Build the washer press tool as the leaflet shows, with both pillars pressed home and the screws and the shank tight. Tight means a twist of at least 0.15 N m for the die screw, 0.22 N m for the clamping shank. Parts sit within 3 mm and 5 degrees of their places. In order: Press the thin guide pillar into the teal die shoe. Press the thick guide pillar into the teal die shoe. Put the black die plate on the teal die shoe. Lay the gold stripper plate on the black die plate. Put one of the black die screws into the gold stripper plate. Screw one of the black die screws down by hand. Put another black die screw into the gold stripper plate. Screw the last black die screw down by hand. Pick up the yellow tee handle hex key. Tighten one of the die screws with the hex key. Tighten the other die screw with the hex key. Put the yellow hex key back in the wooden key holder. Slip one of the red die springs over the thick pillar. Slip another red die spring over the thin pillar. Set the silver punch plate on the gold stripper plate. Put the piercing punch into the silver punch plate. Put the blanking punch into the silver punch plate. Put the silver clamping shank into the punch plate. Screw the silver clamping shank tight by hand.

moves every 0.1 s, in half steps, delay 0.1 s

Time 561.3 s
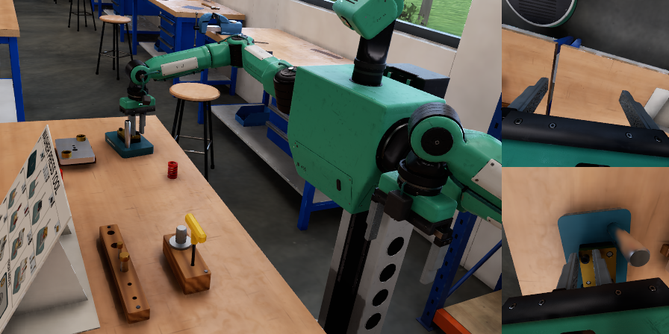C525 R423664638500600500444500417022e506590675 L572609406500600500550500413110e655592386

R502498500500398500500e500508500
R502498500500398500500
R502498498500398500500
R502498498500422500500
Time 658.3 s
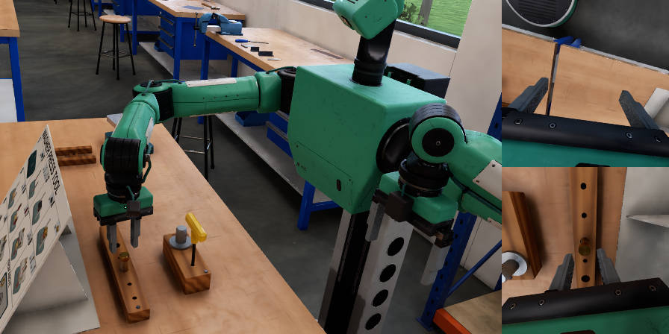C525 R451658463500600500417500444037e450605556 L573609405500600500550500413110e655592386

R502504500
R504510500
R506520500
R506526502
R504520502
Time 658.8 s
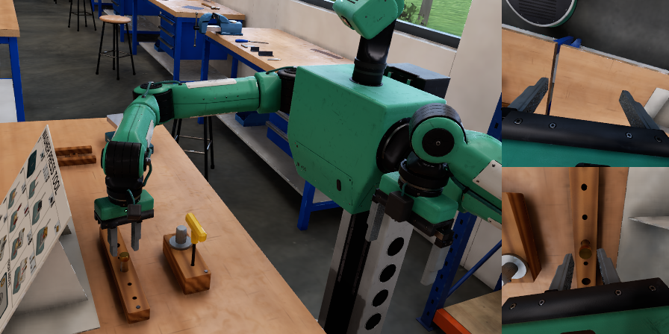C525 R452661463500600500417500444037e450608556 L573609405500600500550500413110e655592386

R502512502
hold
hold
R500498502500500500463
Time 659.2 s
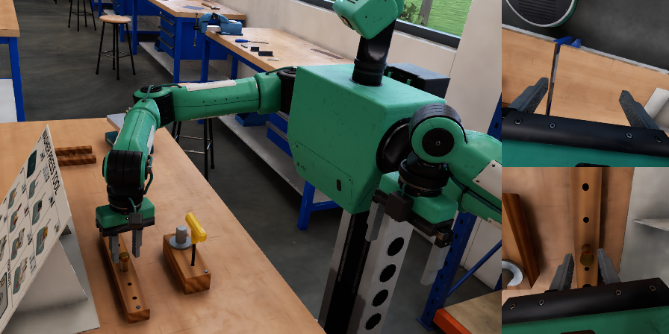C525 R452664463500600500417500444037e450608556 L573609405500600500550500413110e655592386

hold
hold
hold
R502494502
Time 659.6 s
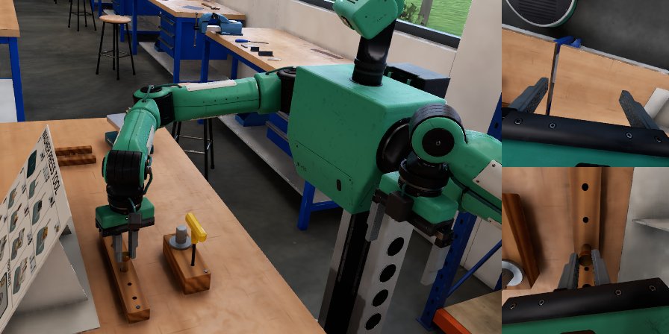C525 R452664462500600501417500444020e450608556 L573609405500600500550500413110e655592386

R502480502
R502464502
R502456502
R502460500
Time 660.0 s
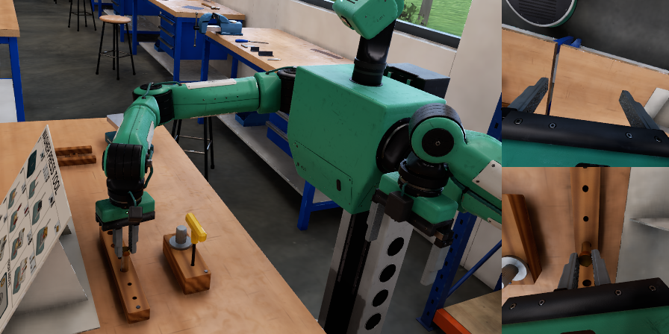C525 R452658462500600500417500444020e450605556 L573609405500600500550500413110e655592386

R502476500
hold
hold
hold
R499492512
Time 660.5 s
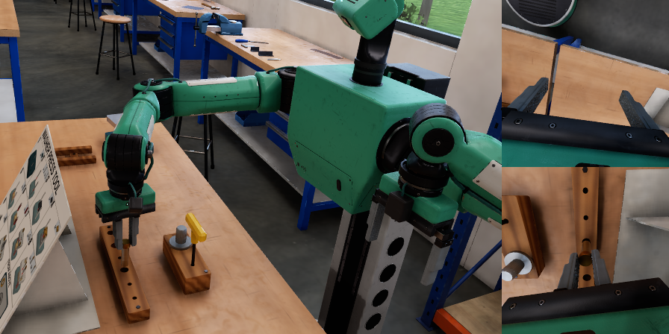C525 R452655462500600500417500444020e450604555 L573609405500600500550500413110e655592386

R496486526
R490480551
R485480575
R479482597
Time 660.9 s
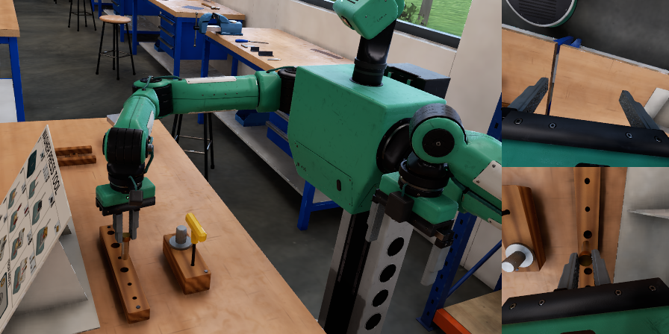C525 R450652472499600500417499444020e447603565 L573609405500600500550500413110e655592386

R476484611
R480482617500498498500
R486478617
R484480617
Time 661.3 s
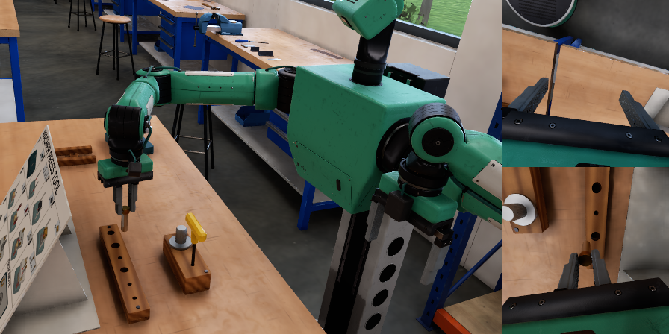C525 R445648497500600500418500443020e446601590 L573609406500600500550500413110e655592386

R480486617e514488609
R478488617
R478486615
R478480615500498500500
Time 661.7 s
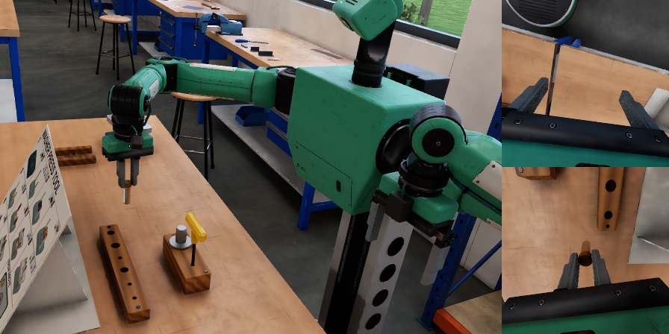C525 R440645522500600500418500443020e451599614 L573609405500600500550500414110e655593386

R478478617
R480478617
R482482615
R482482615
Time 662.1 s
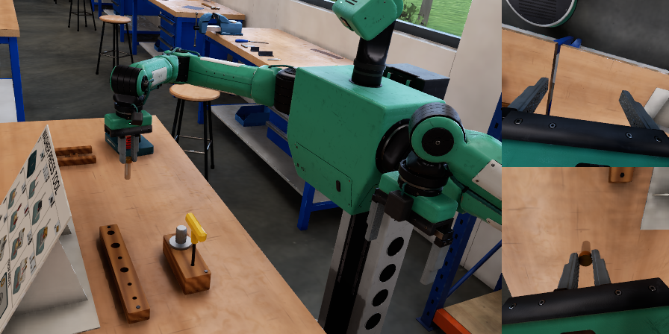C525 R435641547500600499418499442020e461598636 L573609406500600500550500413110e655593386

R480480615502498500500
R478480615
R478480617
R482480615
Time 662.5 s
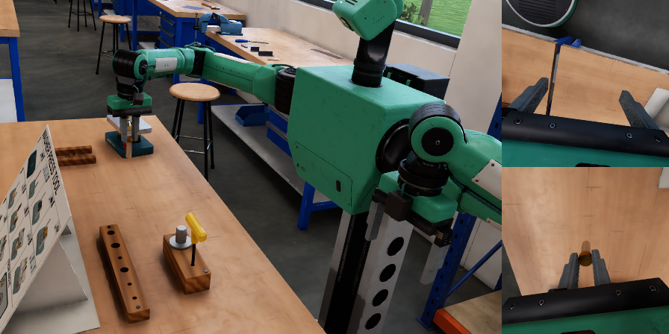C525 R430637573500600500419500441020e475596653 L572609406500600500550500413110e655592386

R484480611
R480480611
R478482615
R480484615500498500500
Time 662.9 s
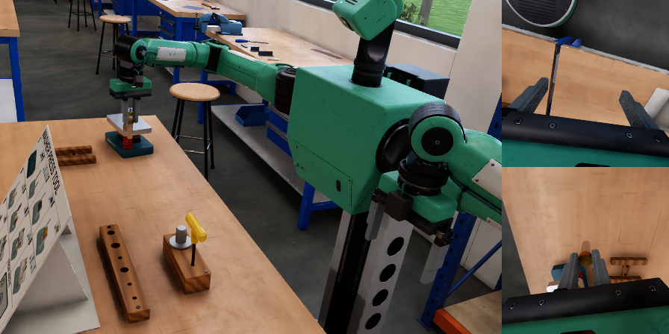C525 R425633598500600500419500441020e488595665 L572609406500600500550500413110e655592386

R482482611
R482484607
R483490603
R483498599
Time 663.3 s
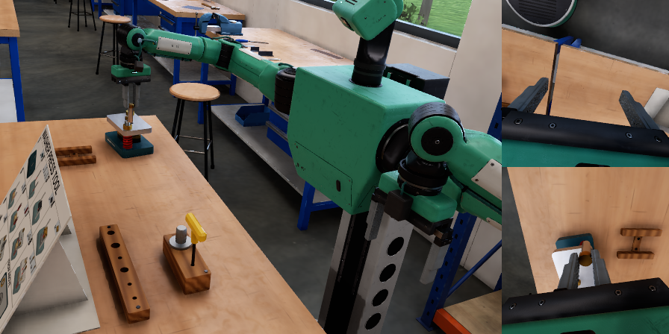C525 R421631622500600499420500441020e498593671 L572609406500600500550500413110e655592386

R484508591e521504514
R489524567
R495536540
R499532518
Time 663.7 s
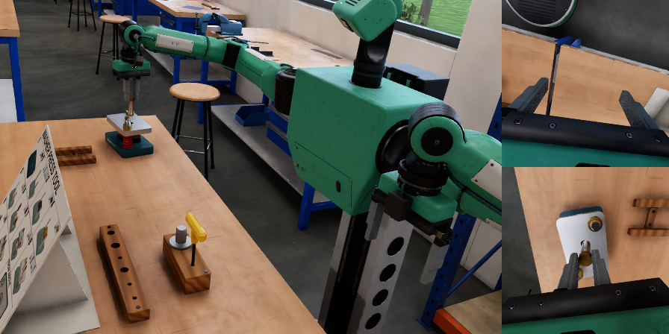C525 R418635636500600500420500441020e502594673 L572609406500600500550500413110e654593386

R502522506
R502510500
hold
hold
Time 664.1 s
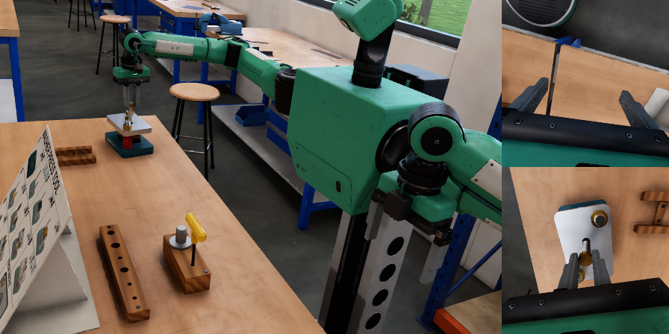C525 R417639638500600500420500441020e503593673 L572609406500600500550500413110e654593386

R504496500500498500500
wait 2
R502498498
hold
R502498498
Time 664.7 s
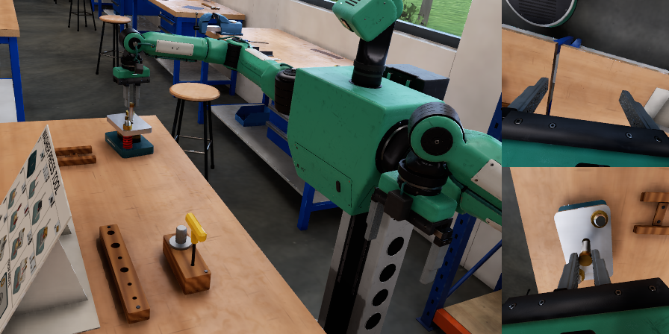C525 R418639638500600500420500440020e503593673 L572609406500600500550500413110e654593386

R504498496
hold
hold
hold
R500498500502500498500
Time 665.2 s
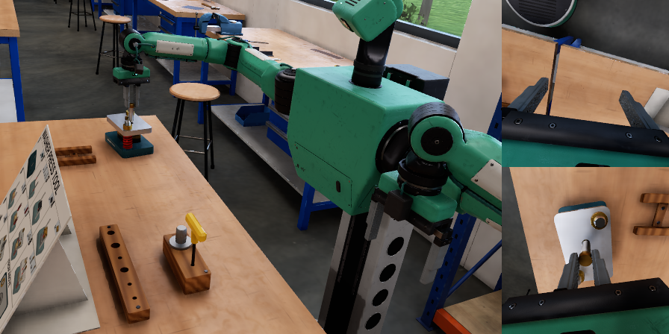C525 R418640637500600500420500440020e503593673 L572609406500600500550500413110e654593386

R500500500504500496500
R498504500
R500506502
R502502502
